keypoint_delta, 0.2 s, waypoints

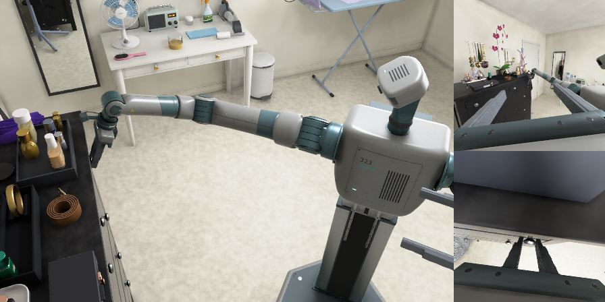R -498 1044 1094, -43 89 -15, -34 0 94, 32. L 399 688 544, -84 7 53, 52 -15 84, 128. Camera 1085, 0 67 74, 100 0 0

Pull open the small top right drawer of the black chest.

R530500510488500529510500468 L500501499501499501501499500
